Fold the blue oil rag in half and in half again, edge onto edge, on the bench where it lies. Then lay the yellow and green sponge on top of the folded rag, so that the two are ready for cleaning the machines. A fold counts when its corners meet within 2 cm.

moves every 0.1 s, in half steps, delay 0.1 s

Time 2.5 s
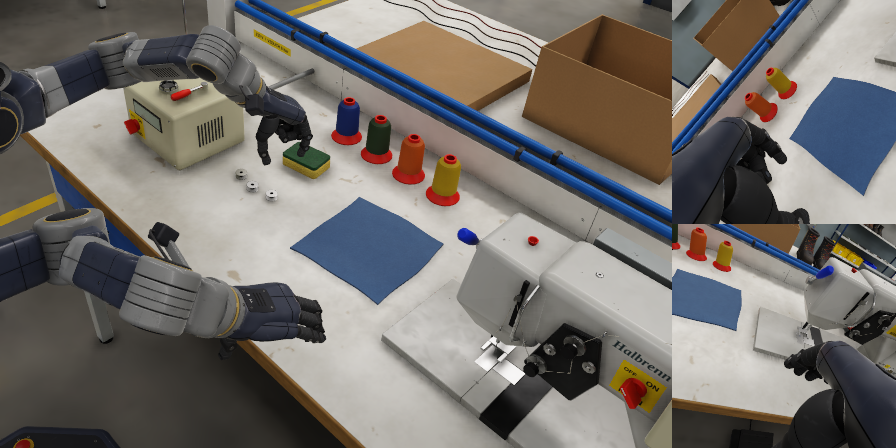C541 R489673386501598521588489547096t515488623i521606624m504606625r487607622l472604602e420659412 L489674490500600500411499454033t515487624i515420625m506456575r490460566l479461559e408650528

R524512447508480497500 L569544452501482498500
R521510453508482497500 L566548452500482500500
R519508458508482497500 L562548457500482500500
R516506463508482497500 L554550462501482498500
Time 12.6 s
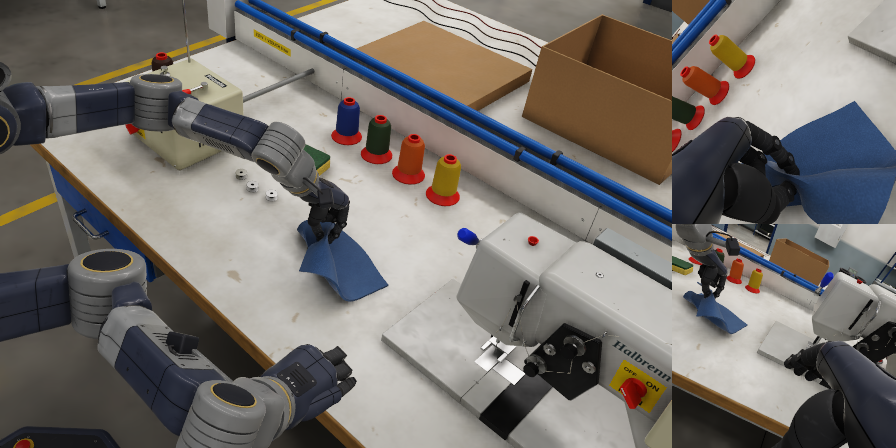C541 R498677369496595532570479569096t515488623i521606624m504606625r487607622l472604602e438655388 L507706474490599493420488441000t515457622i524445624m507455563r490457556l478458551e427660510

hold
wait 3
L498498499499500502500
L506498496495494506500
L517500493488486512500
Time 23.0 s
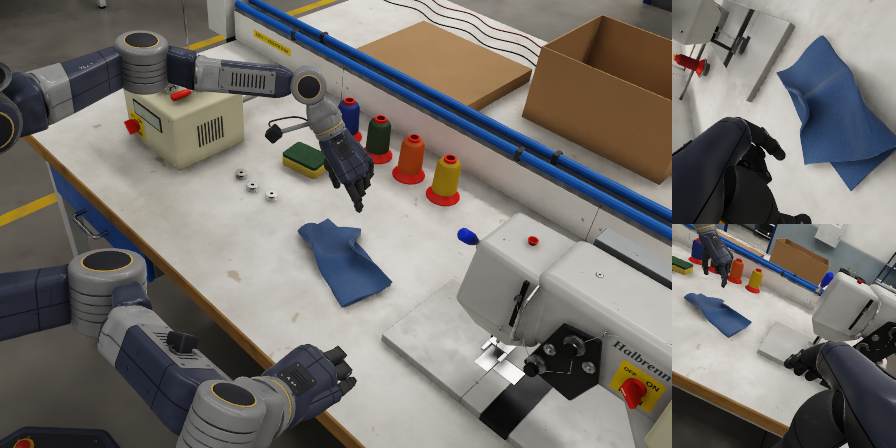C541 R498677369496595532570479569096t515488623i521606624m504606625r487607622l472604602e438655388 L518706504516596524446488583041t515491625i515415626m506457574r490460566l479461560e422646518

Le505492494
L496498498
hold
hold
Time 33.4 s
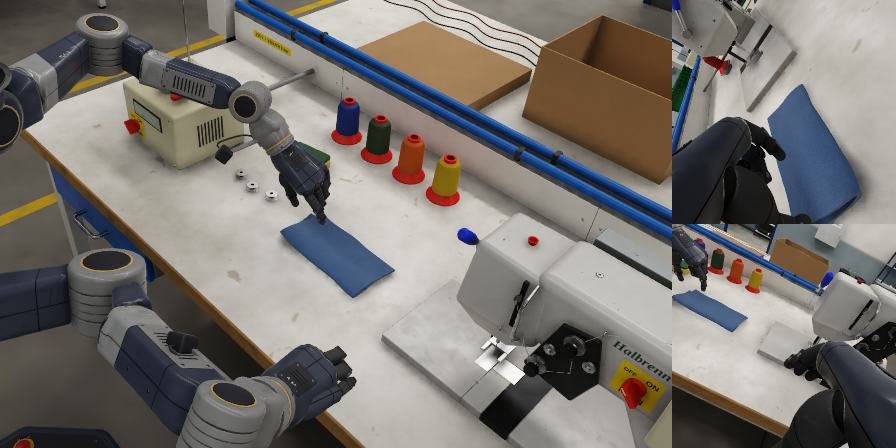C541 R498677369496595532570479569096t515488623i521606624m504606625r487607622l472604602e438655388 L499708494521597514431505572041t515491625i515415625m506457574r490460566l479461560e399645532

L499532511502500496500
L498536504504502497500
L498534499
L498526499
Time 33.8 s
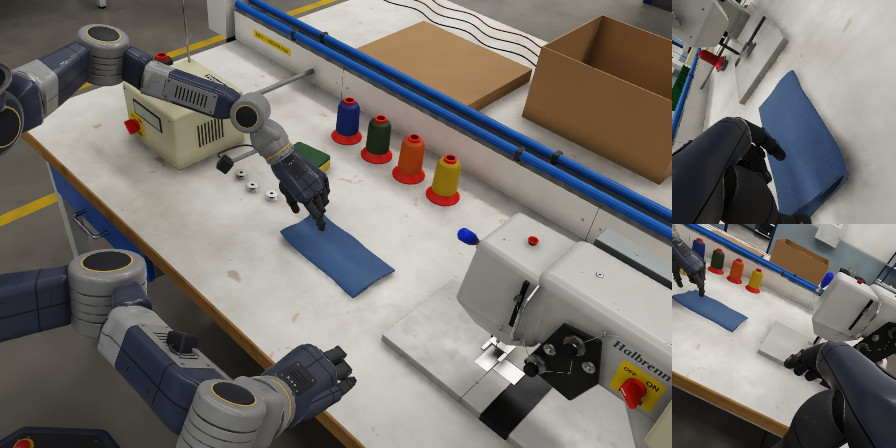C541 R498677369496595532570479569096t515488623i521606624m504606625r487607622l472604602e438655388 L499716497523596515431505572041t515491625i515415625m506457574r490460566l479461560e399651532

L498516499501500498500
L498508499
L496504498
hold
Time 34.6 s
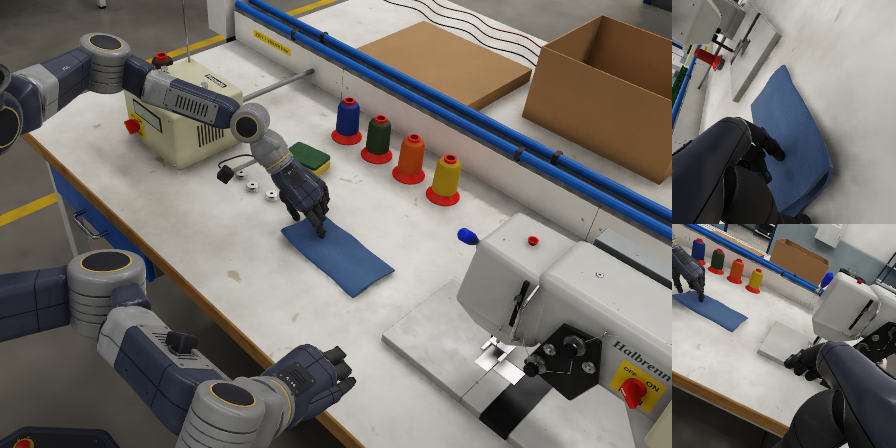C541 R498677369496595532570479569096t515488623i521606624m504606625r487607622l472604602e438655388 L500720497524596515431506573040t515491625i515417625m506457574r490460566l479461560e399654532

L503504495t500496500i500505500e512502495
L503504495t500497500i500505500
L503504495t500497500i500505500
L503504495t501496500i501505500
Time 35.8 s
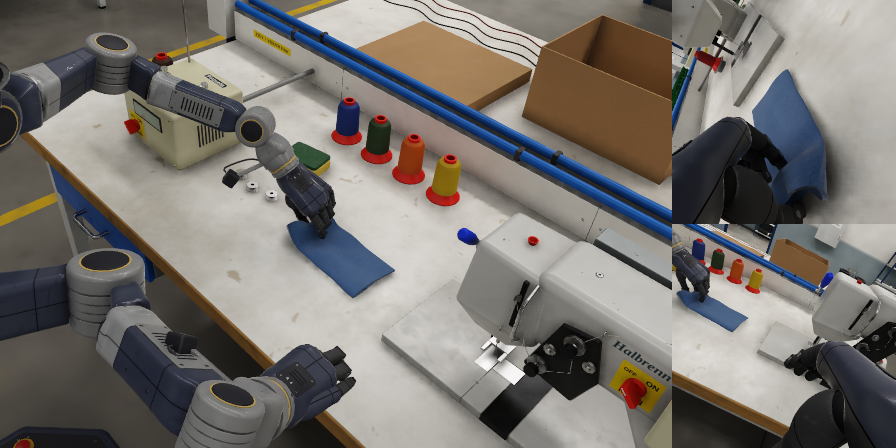C541 R498676369496595532570479569096t515488623i521606624m504606625r487607622l472604602e438654388 L503720494524596515431506573018t515478625i515433626m506457574r490460566l479461560e402653530

L503506495t500495500i500505500
L503506495t500494500i501505500
L503506495t500494500i501504500
L502506496t500494499i501504500
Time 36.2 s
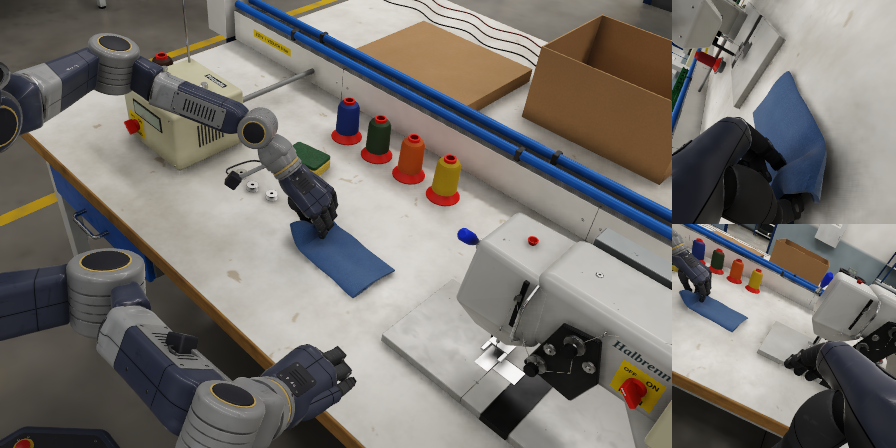C541 R498677369496595532570479569096t515488623i521606624m504606625r487607622l472604602e438654388 L504720493525596515431506573010t515473625i516439625m506457574r490460566l479461560e403653529

L501506494t500493499i500504500
L501506494t500493499
L501506494t500498499i500504500
L500504496t501492498i501504499
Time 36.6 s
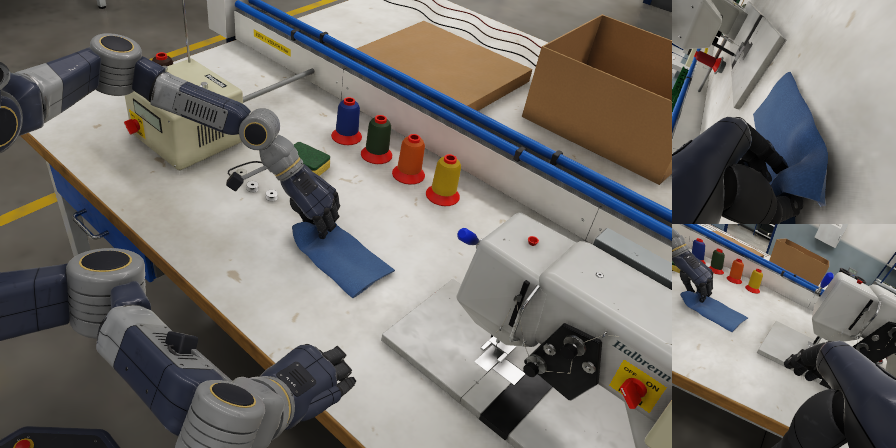C541 R498677369496595532570479569096t515488623i521606624m504606625r487607622l472604602e438654388 L505720492524596515431506572006t515471625i516443625m506457574r490460566l479461560e405653529

L497500496t501481495i502513495m500500498r500500497l500500498
L497494496t503472490i504520490m500500497l501500497
L496488498t503472489i504522489m500500497r500500497
L499482497i504521490m500500497r500500497l501499497
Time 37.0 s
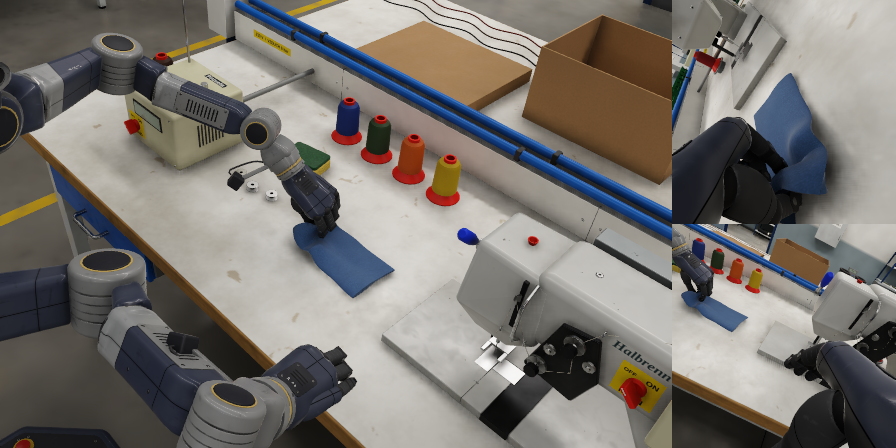C541 R498677369496595532570479569096t515488623i521606624m504606625r487607622l472604602e438654388 L505719492524596515431506573001t515467624i517446624m506457572r490460564l479461557e405653529

L501476494m500500497r500500497e510480498
L504472491m500500497r500500497l500500498
L506470492m500500497r500500497l500500498
L504480493i504522490m500500497l500500498
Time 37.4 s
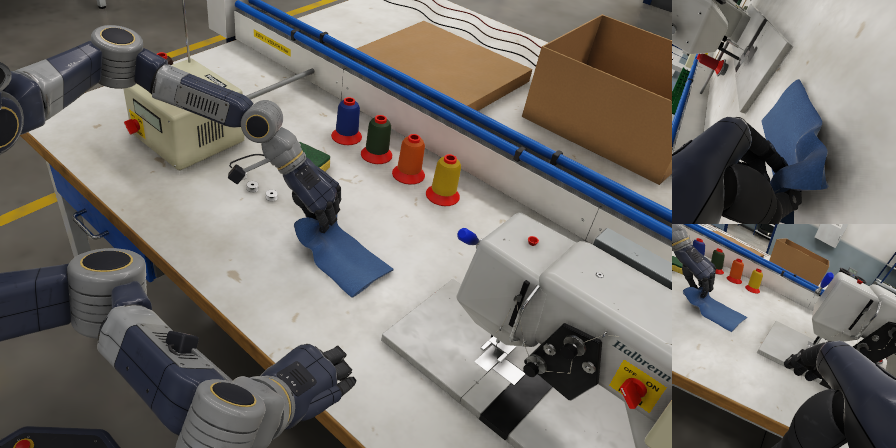C541 R498677369496595532570479569096t515488623i521606624m504606625r487607622l472604602e438655388 L506714491524596515431506573001t516467624i517446624m506456568r490460560l479460555e406649529

Lm500500497r500499497l500499498
Lm500500497l500499498
Lt502473490
L499496497502500501500t502475491i504521491m500499498r500499499l500499499
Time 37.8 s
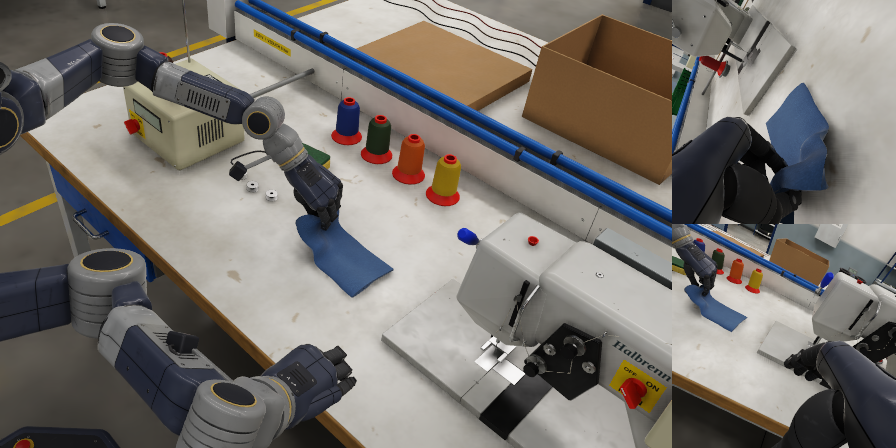C541 R498677369496595532570479569096t515488623i521606624m504606625r487607622l472604602e438654388 L506712490524596515431506573001t515467624i516446624m506456565r490459557l478459552e406648529

L505490489511500510500t502477492i503518492l500499499
L512482481520500519500t502478493i503517493r499499499
L519478476522500522500t502479493r499498499
L523478471524500523500t501481493i499516493
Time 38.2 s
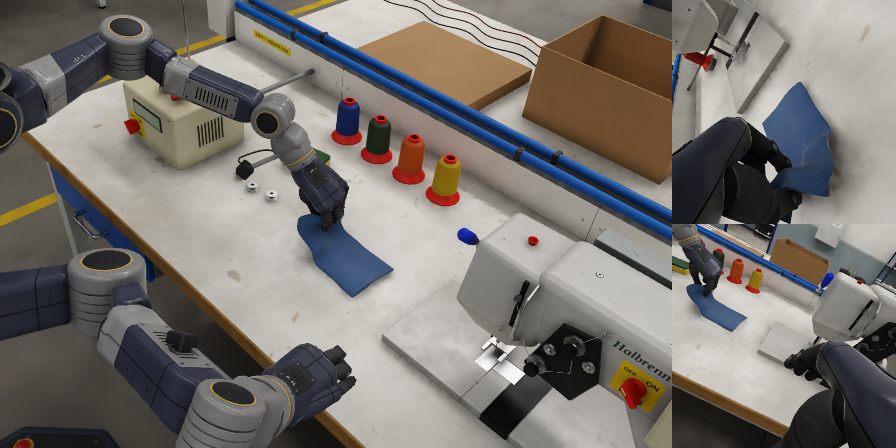C541 R498676369496595532570479569096t515488623i521606624m504606625r487607622l472604602e438654388 L508710488515596524432492573001t516467625i520446625m506455563r490458556l478458551e412642526

L527484469525500521500t501481494i499515494
L528488467523500521500t502482494
L528494467522500520500i502514494
L529498465520500519500e565498414
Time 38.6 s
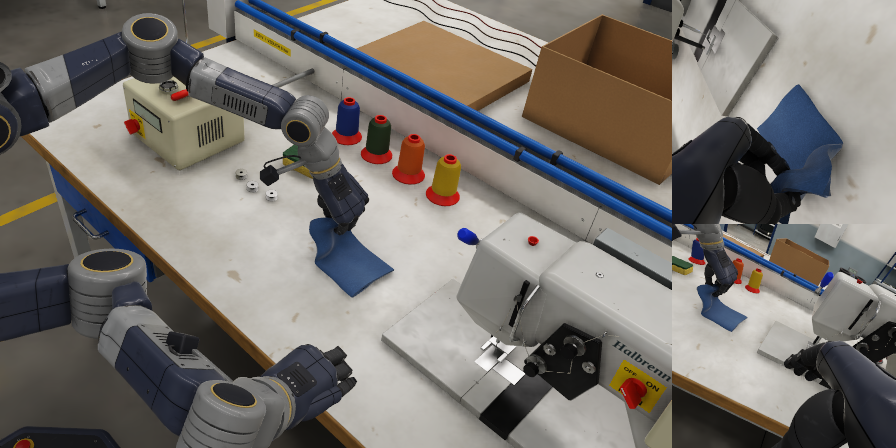C541 R498677369496595532570479569096t515488623i521606624m504606625r487607622l472604602e438655388 L514707482499591541435469569002t513468625i517447625m506455563r490457556l478458551e427635512

L526502466517500515500i502513495e554504418
L525504468511500510500e546512425
L521508472506500505500
L516510477
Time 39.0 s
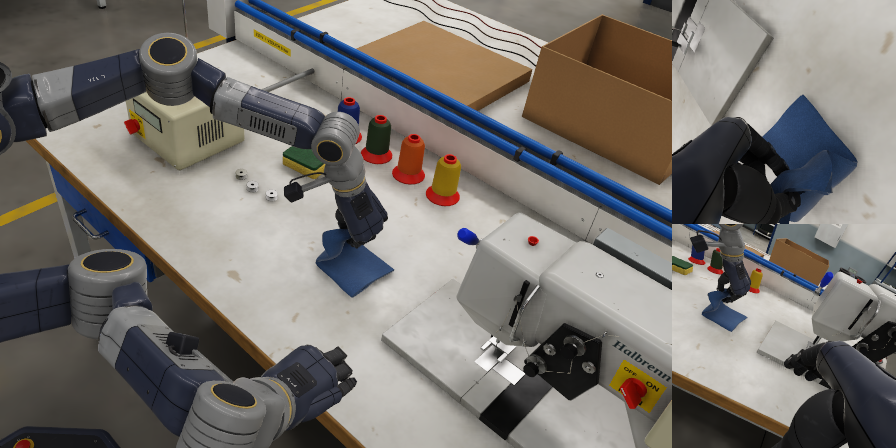C541 R498677369496595532570479569096t515488623i521606624m504606625r487607622l472604602e438655388 L520708475490586550439455565002t513468625i516447625m506455563r490457556l478458551e438635496

L513508482
L509506487
L504504491
hold
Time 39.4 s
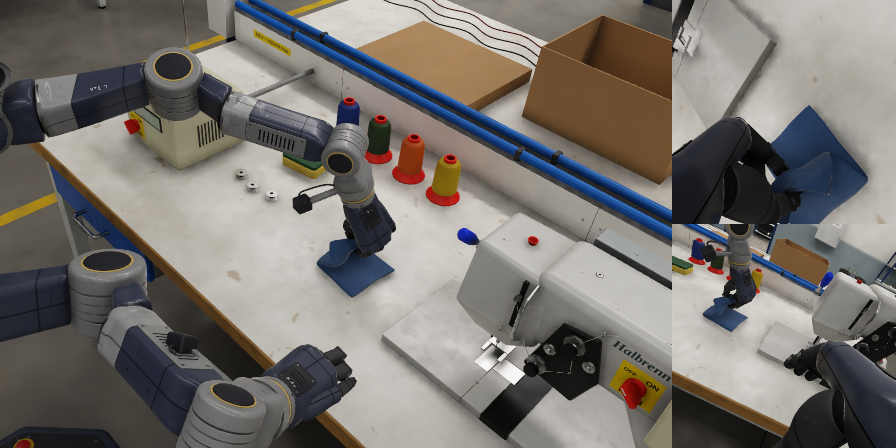C541 R498677369496595532570479569096t515488623i521606624m504606625r487607622l472604602e438655388 L522710472490586551439454565002t513468625i516447625m506455563r490457556l478458551e442638489

hold
hold
L496500500t503482495i502513495
L496502498t503491497i501503498m500500502r500501502l500501501
L498504499499500497500t502508500i499485501m500500504r500501504l501501503
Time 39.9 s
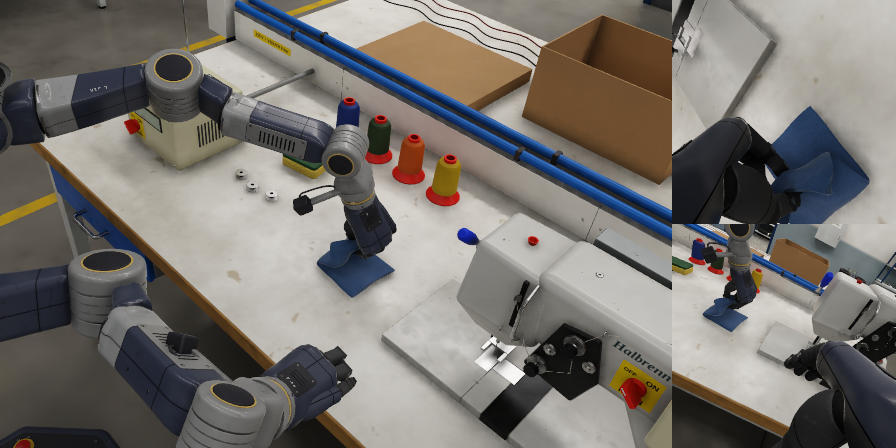C541 R498677369496595532570479569096t515488623i521606624m504606625r487607622l472604602e438655388 L523711472490586551439454565002t513468625i516447625m506455563r490457556l478458551e442639488

L498504499497500496500t502519500i499476501m500502508r500502508l501502507
L496504500497500496500t501522500i499474500m500501508r500501505l501501504
L496504498497500496500t500515499
L496504498497500496500t500506499i500494499m500499504r500500502l500500502
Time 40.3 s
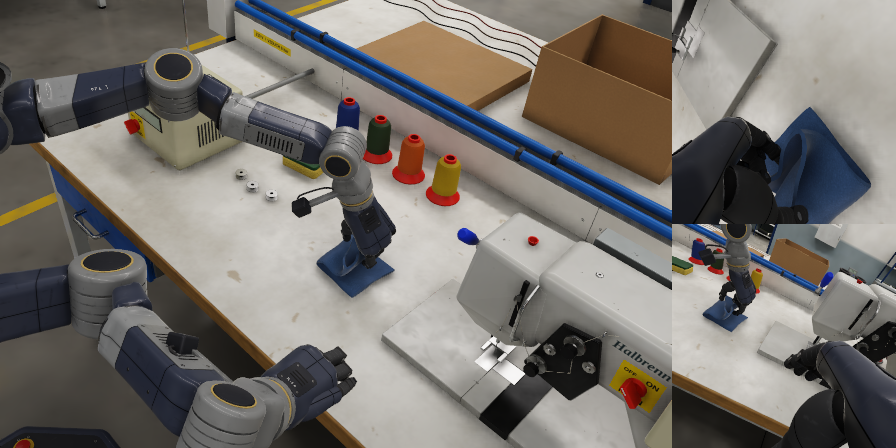C541 R498677369496595532570479569096t515488623i521606624m504606625r487607622l472604602e438655388 L523712472492587549438457566032t515486625i515421626m507457572r490459563l479460556e441639490

L496504498495500497500t500501500m500500502
L498504499495500497500r500500502
L498502499497500496500r500500502l500500501
L496502500497500496500
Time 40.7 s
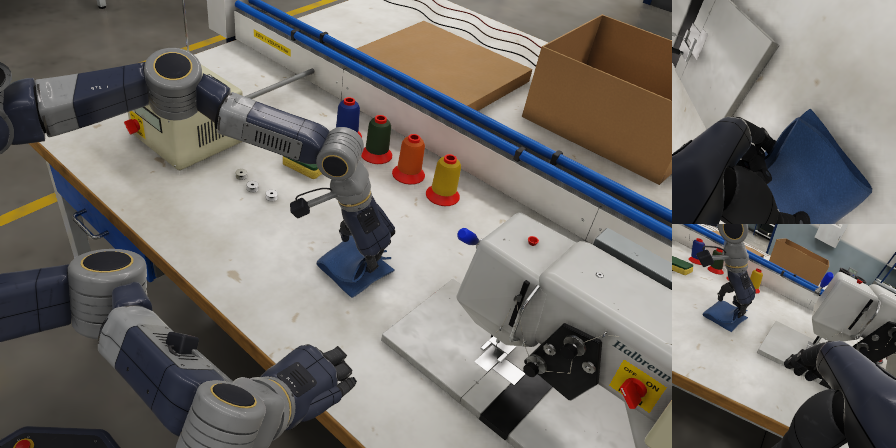C541 R498677369496595532570479569096t515488623i521606624m504606625r487607622l472604602e438655388 L523713471494588546437460567037t515489625i515418625m507456574r490459565l478460558e440640492

L496500500497500496500r500501501
L496500498497500496500l501501501
L498500499497500496500
L498500499497500496500
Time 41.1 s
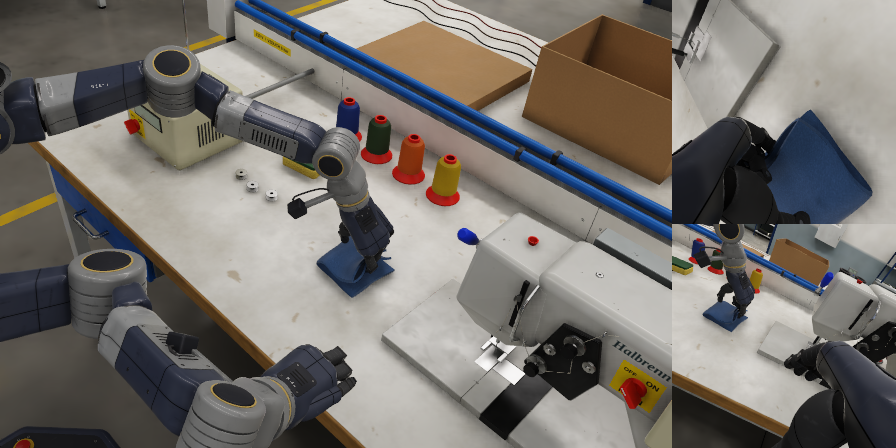C541 R498677369496595532570479569096t515488623i521606624m504606625r487607622l472604602e438655388 L523714471496589545436463568037t515489625i515418625m507457574r490460566l479461559e440640494

L498500499497500496500
hold
L496498498498500499500
hold
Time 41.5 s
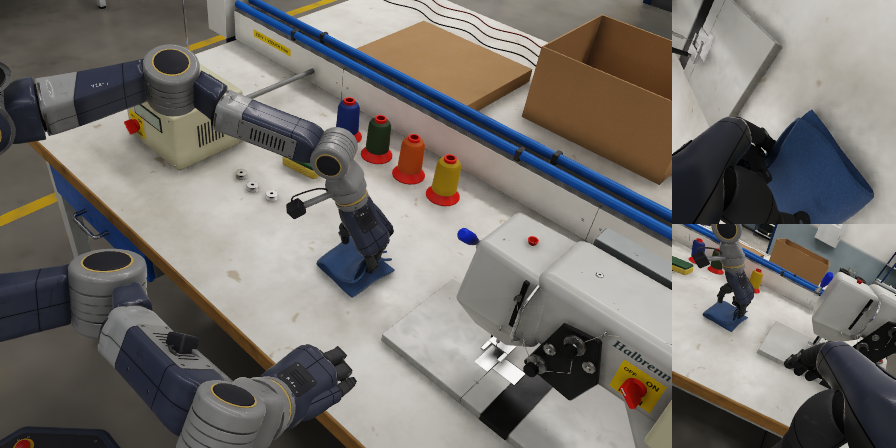C541 R498677369496595532570479569096t515488623i521606624m504606625r487607622l472604602e438655388 L523714471498590543435466568037t515489625i515418625m507457574r490460566l479461560e439641495

hold
L503498495498500499500
L508498488
L513498482497500496500
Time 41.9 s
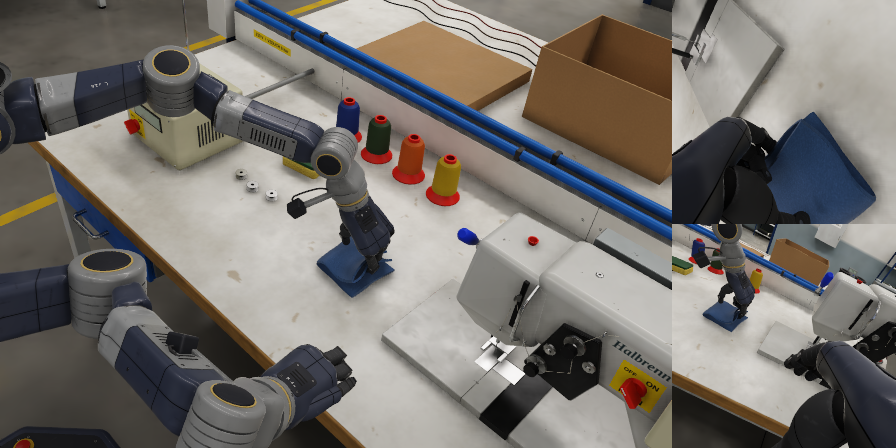C541 R498677369496595532570479569096t515488623i521606624m504606625r487607622l472604602e438655388 L524714471498591542435467569037t515489625i515418625m507457574r490460566l479461560e439641495

L515498478496500496500
L518496478496500496500
L521494475495500493500
L521492475495500493500
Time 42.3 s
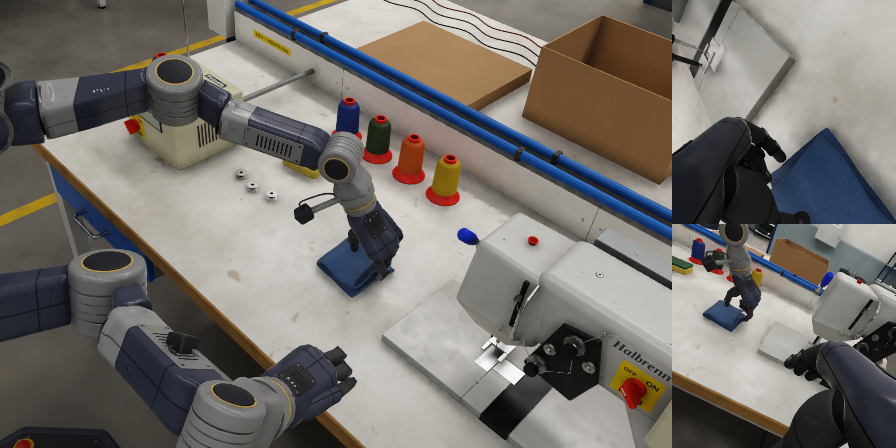C541 R498677369496595532570479569096t515488623i521606624m504606625r487607622l472604602e438655388 L528714466500592539434471570037t515489625i515418625m507457574r490460566l479461560e441643491

L519488476495500493500
L516478481493500492500
L511468487489500490500
L505456498488500488500e493482523
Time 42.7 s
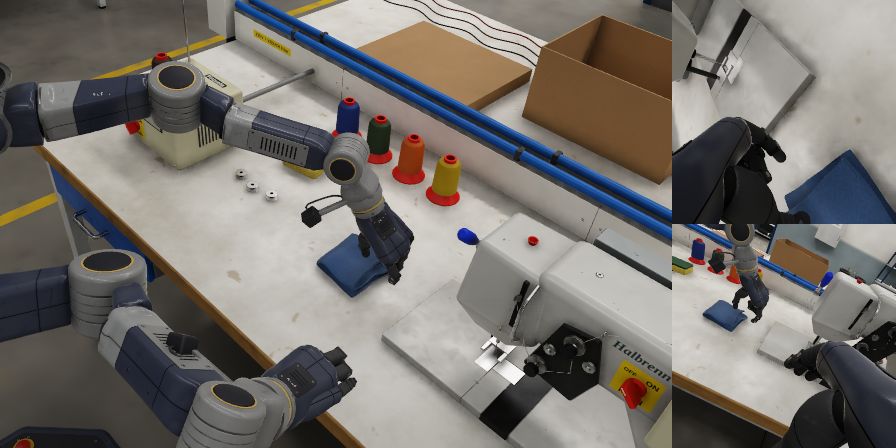C541 R498677369496595532570479569096t515488623i521606624m504606625r487607622l472604602e438655388 L533711461506594534433478571037t515489625i515418625m507457574r490460566l479461560e442644488

L500446509488500488500
L493444523487500487500
L488448530487500487500
L491466522
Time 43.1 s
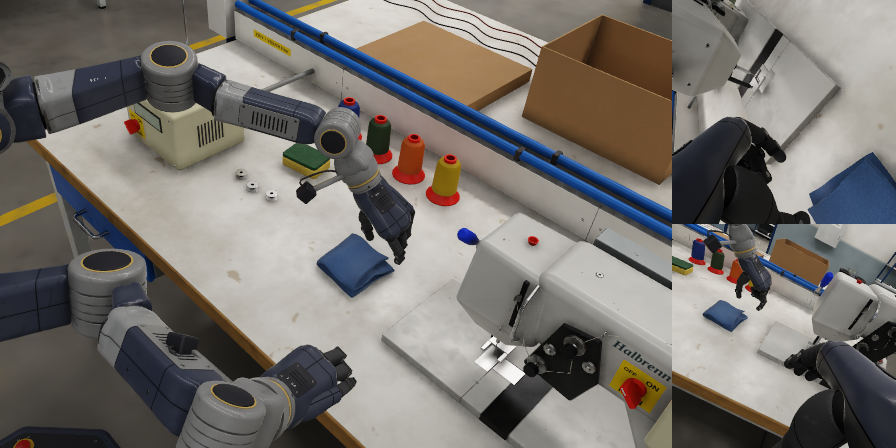C541 R498677369496595532570479569096t515488623i521606624m504606625r487607622l472604602e438654388 L534700464515596525431492572037t515489625i515418625m507457574r490460566l479461560e438639496

hold
hold
hold
hold
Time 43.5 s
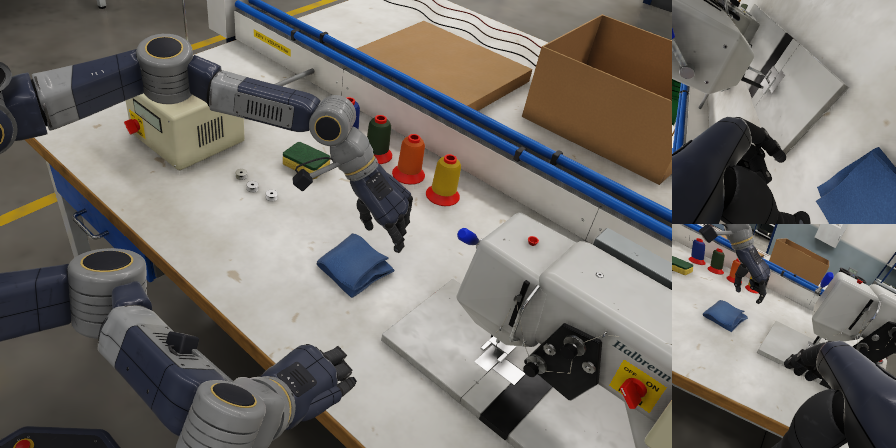C541 R498677369496595532570479569096t515488623i521606624m504606625r487607622l472604602e438654388 L533697466517596523431495572037t515489625i515418625m507457574r490460566l479461560e436638501

hold
L490494511496486498500t500508500i500491500
L486488524494470499500t500517500i500483501e487476518
L485484535494464499500t500516500i500487501e484468519
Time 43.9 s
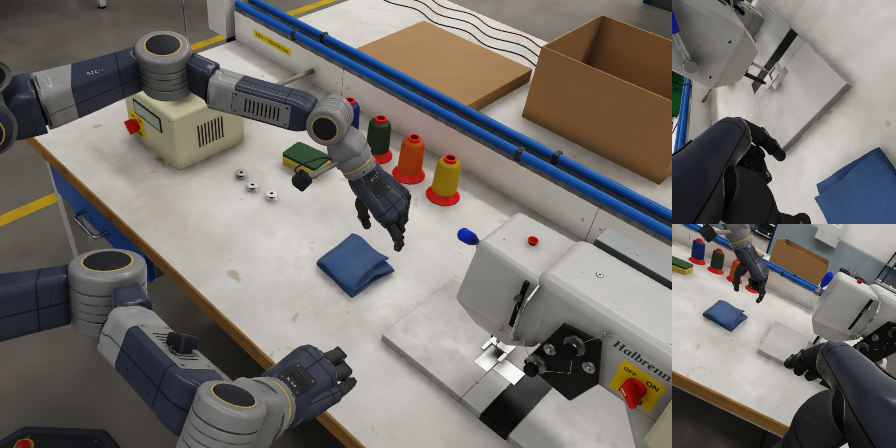C541 R498677369496595532570479569096t515488623i521606624m504606625r487607622l472604602e438654388 L532697467515596522426496567044t515493625i515412625m507457574r490460566l479461560e435638502

L484484537495464497500i500492499e481472520
L481486542495466497500e481472520
L479486547494466499500
L475486555494464499500
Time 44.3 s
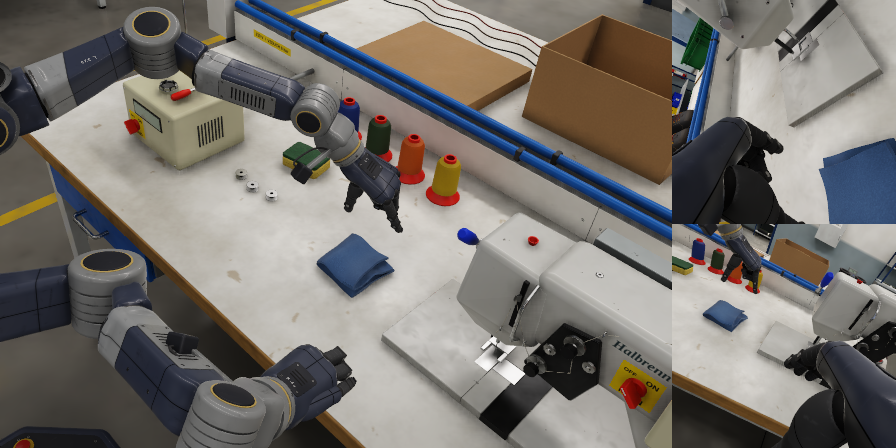C541 R498677369496595532570479569096t515488623i521606624m504606625r487607622l472604602e438655388 L529694476511597521411500545061t515507625i515404627m507457574r490460566l479461560e430630507

L472486562494464499500
L469486572495466497500
L466488577495466497500e463492533
L464490582494466499500e460516540
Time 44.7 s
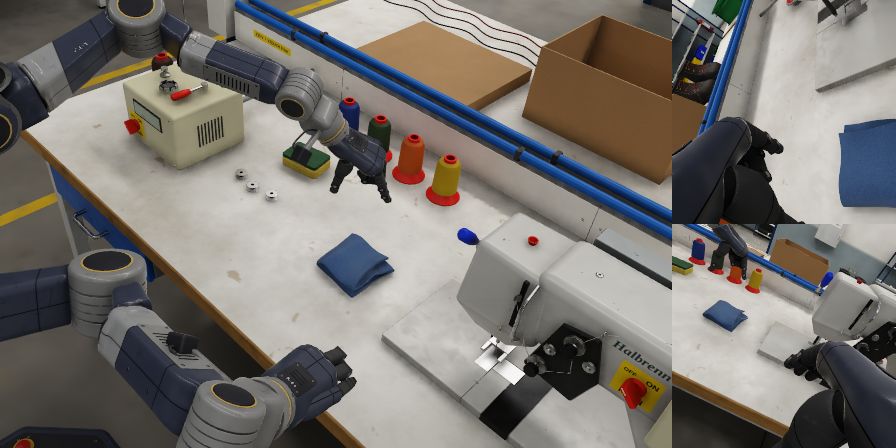C541 R498677369496595532570479569096t515488623i521606624m504606625r487607622l472604602e438654388 L523691491507598519402503520061t515507625i515404627m507457574r490460566l479461560e423624514

L462492586494466499500e458534544
L460494590494464499500e459526538
L460496590494464499500e463502526
L461498588494466499500e467502522
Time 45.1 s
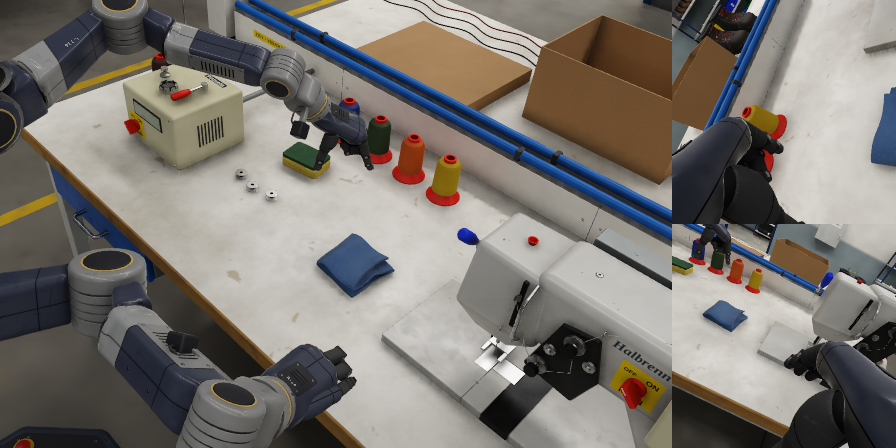C541 R498677369496595532570479569096t515488623i521606624m504606625r487607622l472604602e438654388 L515690511503599515400504493061t515507625i515404627m507457574r490460566l479461560e414628523

L462500586495466497500e466518523
L463504584495466497500e472520520
L465508579494466499500
L469510572494466499500
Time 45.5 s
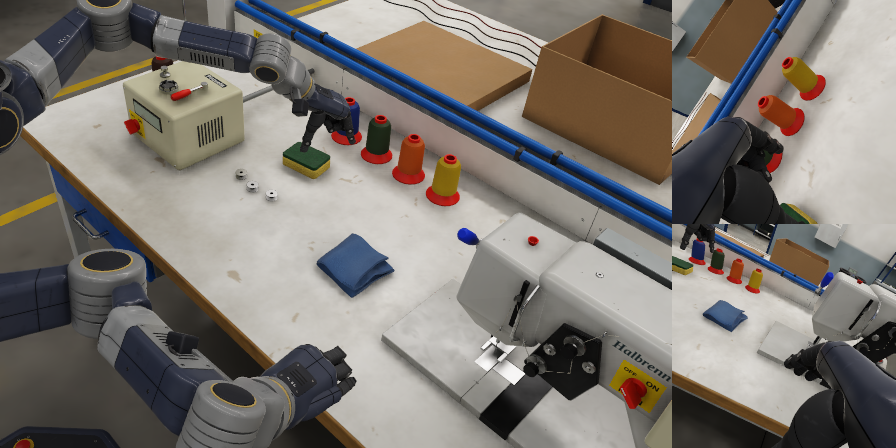C541 R498677369496595532570479569096t515488623i521606624m504606625r487607622l472604602e438655388 L507691530501599510406504467061t515507625i515404627m507457574r490460566l479461560e405630529

L472512564496466500500
L474514556496464498500
L476516548495464497500
L480516541494466499500e508504497
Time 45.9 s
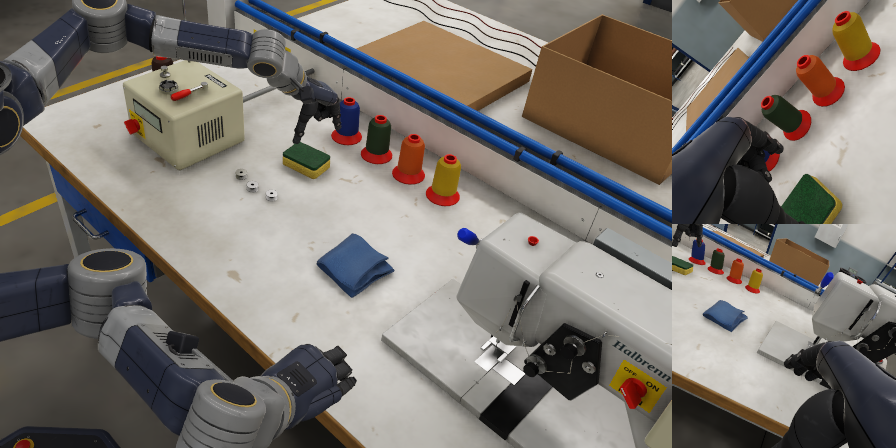C541 R498677369496595532570479569096t515488623i521606624m504606625r487607622l472604602e438655388 L502694544500600506418503443061t515507625i515404627m507457574r490460566l479461560e402632531

L482518536494466499500e516502495
L487518527495466497500
L489520521496468498500
L493512510498480499500
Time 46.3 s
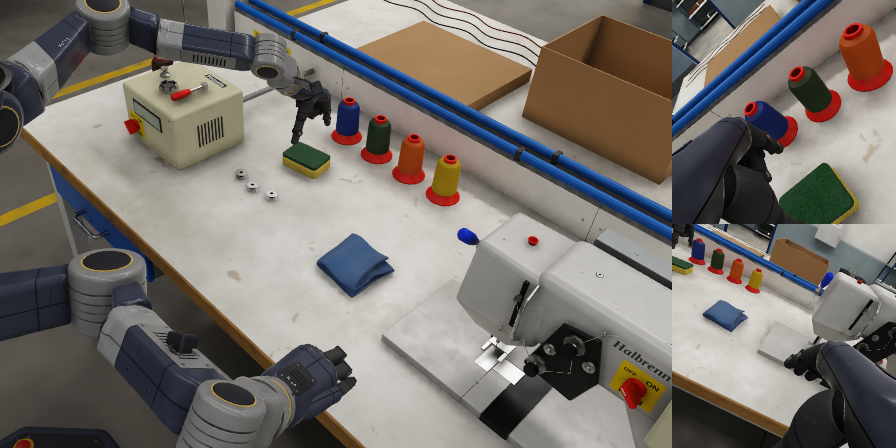C541 R498677369496595532570479569096t515488623i521606624m504606625r487607622l472604602e438654388 L499699552500600501436501423061t515507625i515404627m507457574r490460566l479461560e403633530

hold
L496496498
hold
L498496499500500500500
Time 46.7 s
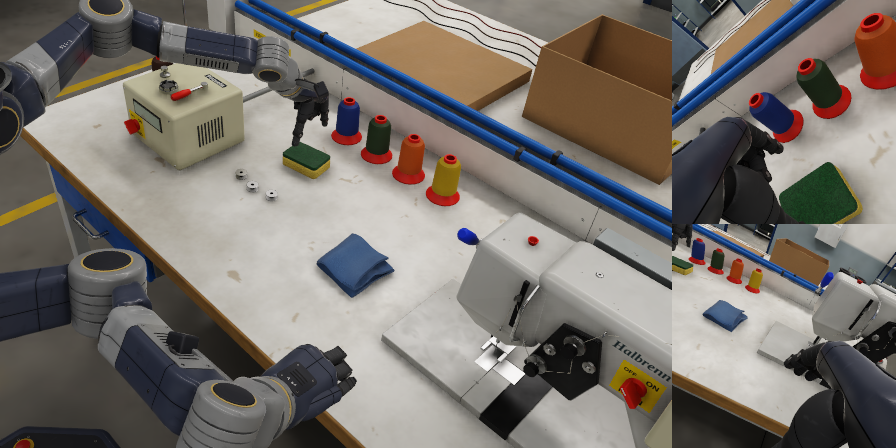C541 R498677369496595532570479569096t515488623i521606624m504606625r487607622l472604602e438655388 L499700553500600500440500420061t515506625i515404627m507457574r490460566l479461560e404634530

L499498497
L496504496
L490514493500498500500t500495501i500501500m500500498r500500499l500499499
L487528494500496500500t500501500i500496499m499500500r500499500l500499500
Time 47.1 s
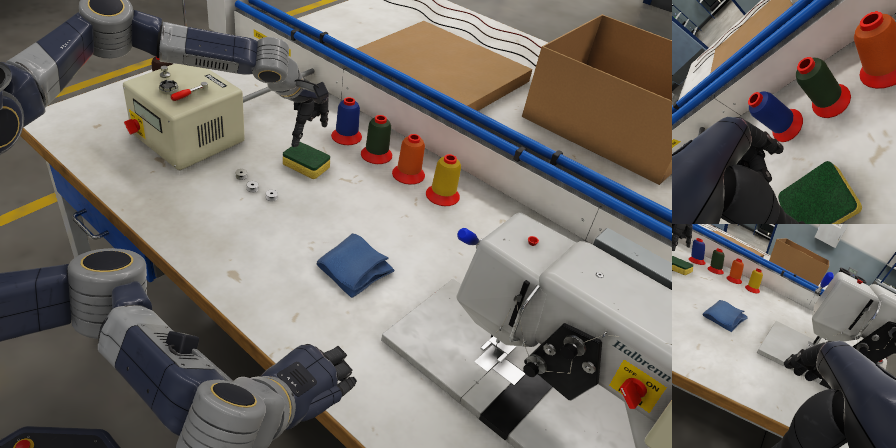C541 R498677369496595532570479569096t515488623i521606624m504606625r487607622l472604602e438655388 L498701553500600500441500420061t515506625i515404627m507457574r490460566l479461560e404634530

L489542495500496500500t500496501i500499500m500500499r500500499l500500499
L494552495500496500500t500493501i500502500m500500497r500500497l500500497e511524496
L496554496t500489502i500507501r500500497l501500497e513526495
L497546496m500500497r500500497e513526495
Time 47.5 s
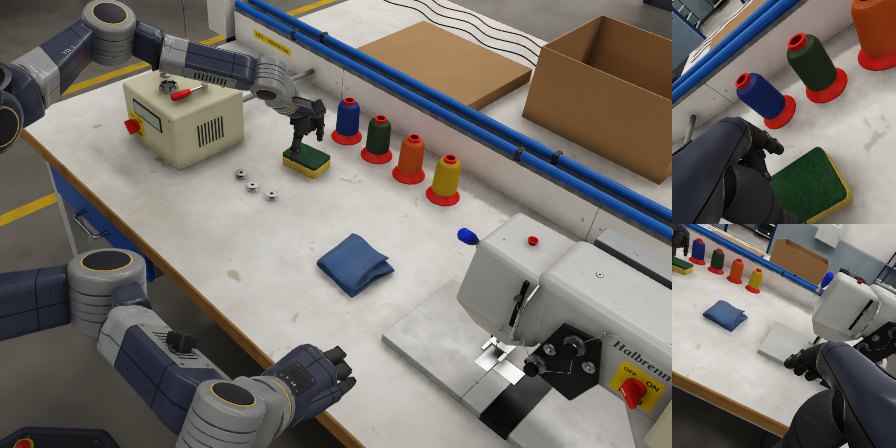C541 R498677369496595532570479569096t515488623i521606624m504606625r487607622l472604602e438655388 L497711552500600500443500418053t515500626i515407627m506456572r490460564l479461557e404638530

L496536498t500507499i500493499m500500503r500500503l500500503e513522497
L496522498t500505499i500497499m500500503r500500502l500500502
Lt500509498i500494498m500500503r500500503l500500503
L499498497t501500500i500502500m500499500r500499500l501500500
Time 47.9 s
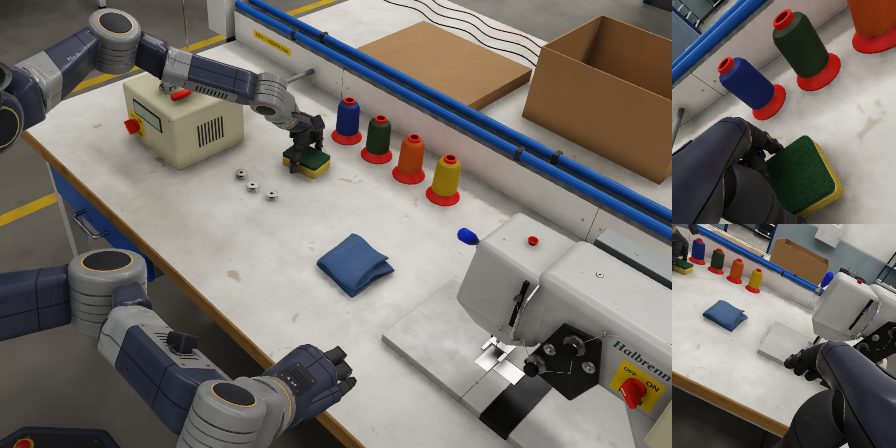C541 R498677369496595532570479569096t515488623i521606624m504606625r487607622l472604602e438655388 L496718552500600500443500418054t515501626i515407627m506457573r490460565l479461559e405642530

Lt500494501i500503500m500500497r500500497l500500498
Lt500496499i500497498m500500501r500500501l500500501
L497498496500498500500t500494498i500498497r500500501l500500501
Lt500496498r500500502
